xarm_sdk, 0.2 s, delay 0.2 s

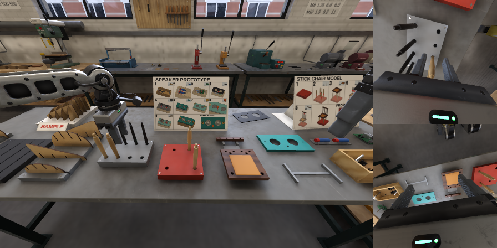R 291 -313 1160, 0 0 -100, 0 100 0, 110. L 477 238 984, -1 0 -100, -100 1 1, 40. Base. Head 0 35. Camera 128 0 1284, 82 0 -57, 0 -100 0
right.set_servo_cartesian([291.3, -312.9, 1160.2, 179.9, 0.0, 180.0])
right.set_gripper_position(850)
left.set_servo_cartesian([477.5, 238.4, 984.3, 179.4, -0.1, -90.6])
left.set_gripper_position(311)
base.move(0.0, 0.0, 0.0)
head.move(0.0, 35.0)

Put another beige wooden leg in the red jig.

left.set_servo_cartesian([474.7, 282.6, 951.4, 179.3, 0.2, -90.5])
